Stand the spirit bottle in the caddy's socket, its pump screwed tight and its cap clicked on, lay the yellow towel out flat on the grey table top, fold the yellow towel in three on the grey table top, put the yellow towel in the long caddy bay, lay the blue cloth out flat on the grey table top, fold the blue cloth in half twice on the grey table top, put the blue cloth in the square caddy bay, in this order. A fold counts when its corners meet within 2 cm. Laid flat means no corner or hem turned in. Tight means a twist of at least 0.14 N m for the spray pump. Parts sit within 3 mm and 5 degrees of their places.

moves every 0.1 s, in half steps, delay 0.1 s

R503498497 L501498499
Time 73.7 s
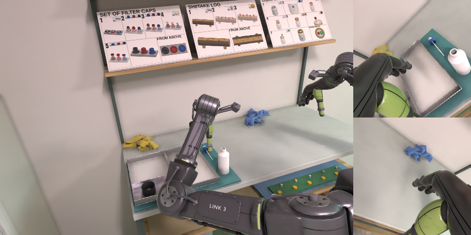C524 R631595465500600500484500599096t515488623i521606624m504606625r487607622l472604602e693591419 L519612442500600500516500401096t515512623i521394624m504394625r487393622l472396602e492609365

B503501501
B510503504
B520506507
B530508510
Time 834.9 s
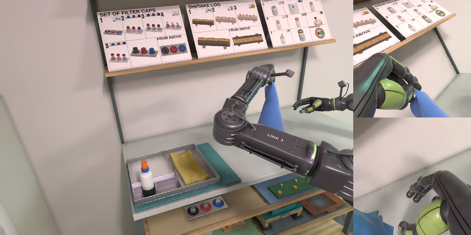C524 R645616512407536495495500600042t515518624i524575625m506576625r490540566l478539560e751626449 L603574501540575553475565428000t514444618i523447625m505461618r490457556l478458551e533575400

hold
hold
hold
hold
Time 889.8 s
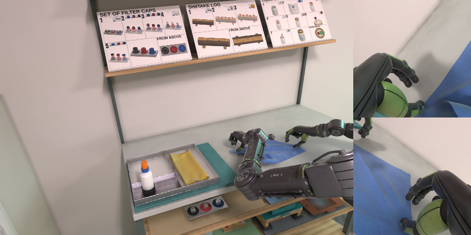C524 R643666514461590520443459571031t515524624i524570625m506570625r490540566l479539559e741639448 L567666515472591531519537409032t516476625i524430625m506430625r490460566l479461560e555638408

R516506496t496491501 L489502497
R511506497 L492502497
hold
R504506499
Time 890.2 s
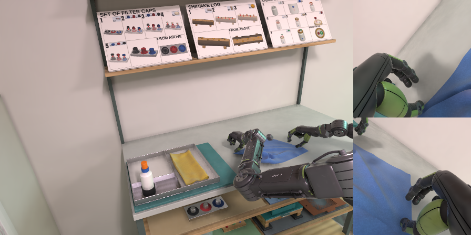C524 R645666513461590521444459572031t515524624i524570625m506570625r490540566l479539559e743639446 L566666515472591531519537409031t515476624i524430625m506430625r490460566l479461560e553638407

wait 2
R500494503500502497500t497491501 L497496497501502499500
R497482506 L499492496501504496500
R489472511501502496500 L499488496503504494500t500502500
R480468517503504497500t501502500e476490524 L500484494503506494500t501499500
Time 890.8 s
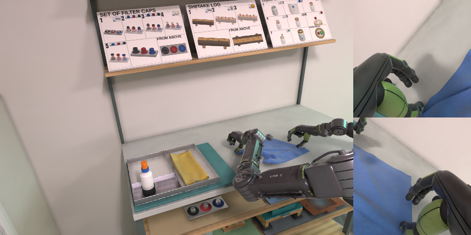C524 R645665514463590521444460572037t513517625i524570625m506570625r490540566l479539559e742639447 L566666515473591531518537409033t514478625i524430625m506430625r490460566l479461560e553638406

R470474526503504497500t502507499 L500486494503506494500
R464480535503504494500 L500488494503506494500t501498500
R457486542503504494500t502505499 L497492494503506494500
R453488546504506496500 L497492494503506494500
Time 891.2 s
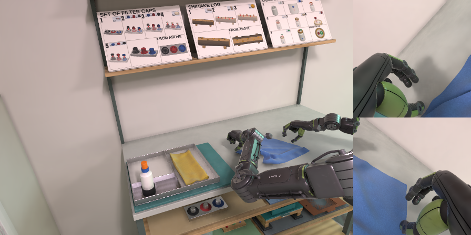C524 R640660520466591523444461573033t514521625i524570625m506570625r490540566l479539559e735637453 L566663514478591534516538409032t515477625i524430625m506430625r490460566l479461560e550637404

R448492547504506496500 L499494493503506494500
R447494546504504496500 L499494490503506494500
R447496543504506496500 L497496491503506494500
R450498540506506494500 L499496493502508493500
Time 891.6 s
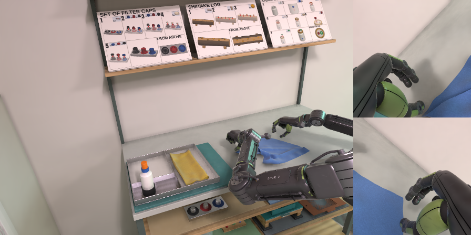C524 R629659531470592526446461574031t515524624i524570625m506570625r490540566l479539559e720636459 L565663513484592537514539409032t515476625i524430625m506430625r490460566l479461560e548637402

R453506540506508494500 L499498493503512492500
R454514542506508494500 L500500492503512492500
R460522530506508494500 L500504492503512492500
R470524518504506496500 L500506494502510493500
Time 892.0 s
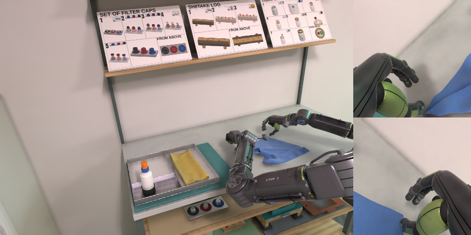C524 R618660541475592531448461576031t515524624i524570625m506570625r490540566l479539559e705635463 L565663512492592539509540409032t515476625i524430625m506430625r490460566l479461560e545636399

R484526507 L500512494e493496496
R494524503503502500500 L501516496
R501516499 L503510497501500499500
R501504499
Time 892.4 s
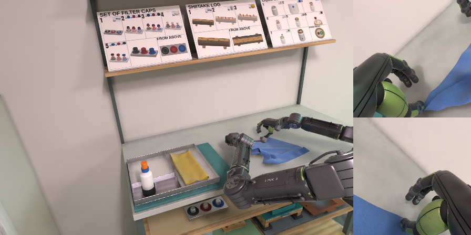C524 R614666544478592533449460576030t515525624i524570625m506570625r490540566l479539559e697635462 L565665511496592540506540409032t515476625i524430625m506430625r490460566l479461560e543636397

Rt500498501
hold
Rt500497501
hold
Rt500496501
L501500501
hold
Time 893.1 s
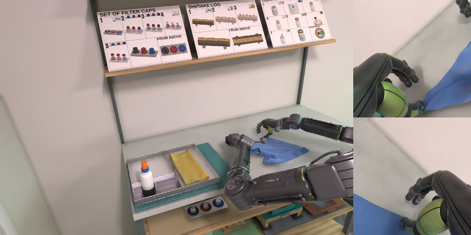C524 R613666544478592534449460576029t515525624i524570625m506570625r490540566l479539559e697636462 L565666511497591541507541409031t515476625i524430625m506430625r490460566l479461560e544636397

Rt500495501
Rt500495500 Lt500501500
hold
hold
Rt500495501 L501500499
R503502497
Rt500495501
Rt500494501
hold
hold
Rt501494501 Lt500502500
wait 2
R504502499 L501500501
R508502500 L501500507
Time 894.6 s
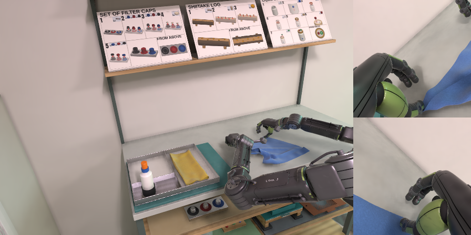C524 R613666544478592534449460576031t515524624i524570625m506570625r490540566l479539559e697635462 L565666511497591541507541409031t515476624i524430625m506430625r490460566l479461560e544636397

R511502503 L498500516500502500500
R514502506500502500500 L498502521
R517502509t498496500 L497500525500502500500
R520504509500502500500 L497500525
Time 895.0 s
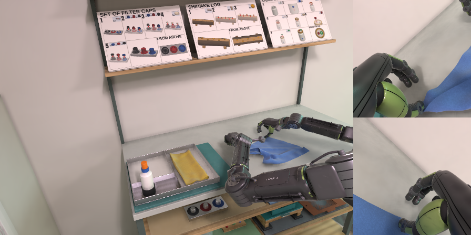C524 R615666545478591534450460577033t517522625i524570625m506570625r490540566l479539559e698635462 L565666515498592540506540409032t515476624i524430625m506430625r490460566l479461560e545635399

R521504510500504500500 L497500525501502501500t500501501
R520502509t498497500 L500500525501502501500
R520502509499502499500t497498500 L500500525501502501500
R520502509499502499500 L500500525500502500500
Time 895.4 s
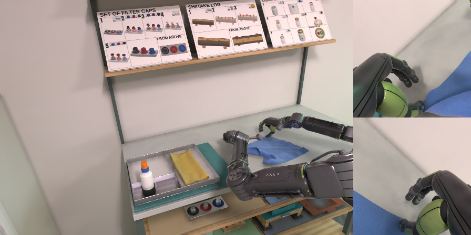C524 R618666547479592534451460577033t516522624i524570625m506570625r490540566l479539559e699635462 L564666520498591540504540409032t515476625i524430625m506430625r490460566l479461560e547633404

R521502507500504500500 L502500525500504500500
R521502507t499499501 L502500525
R521502507500502500500 L502500525t499501500
R521502507 L505500526501502501500
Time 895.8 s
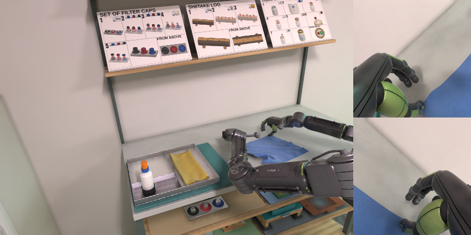C524 R622666549479592534453460578032t515523625i524570625m506570625r490540566l479539559e701635462 L564666526499592540502540408032t515476625i524430625m506430625r490460566l479461560e549631409

R521502507500502500500t499498500 L505500526
R522502509500504500500 L507500524501502499500
R518502507 L507498521501502499500
R515500504 L505498517
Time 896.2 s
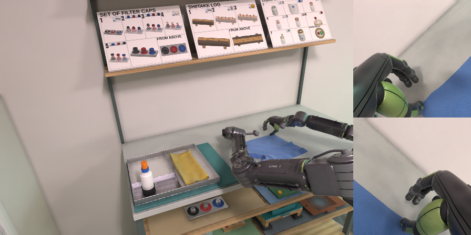C524 R626666551480592535454460579031t515524624i524570625m506570625r490540566l479539559e703635463 L565666531500592540501540408032t514476625i524430625m506430625r490460566l479461560e553629414

R511500503 L505500511501502501500t501501500
hold
R504500499
hold
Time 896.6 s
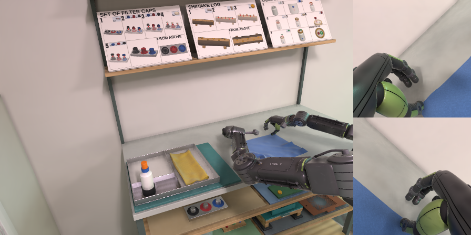C524 R627666551480592535454460579031t515524624i524570625m506570625r490540566l479539559e704635463 L566666533500591540500540409032t514476624i524430625m506430625r490460566l479461560e555627416

Rt499497500 Lt501501500
hold
hold
L503484494499500499500t502502500i500499500m500499500
L504470493497502500500t502504500i500497500m500497500
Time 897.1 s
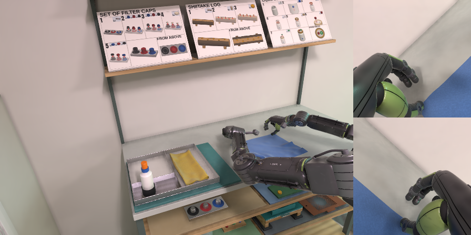C524 R627666551480592535454460579031t515524624i524570625m506570625r490540566l479539559e704635463 L566666533500591540500540409032t514476624i524430625m506430625r490460566l479461560e555628416

L507458487497506500500t500503500
Rt499497501 L510458479494508500500t499503500i500497500m500497500
L516462471487508501500t499501500
L522472462482510501500t499502500i500497500m500497500
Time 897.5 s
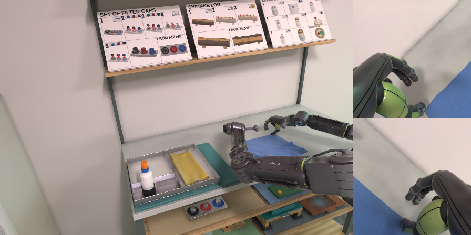C524 R627666551480592535454460580031t515524624i524570625m506570625r490540566l479539559e704635463 L567659531501593538497538407038t516480624i524427625m506427625r490460566l479461560e552625415

L529478452480510503500m500498500
L531480445480510503500t500503500i500497500m500497500
L534484440480512503500
L534486437480512503500t500503500i500497500m500497500
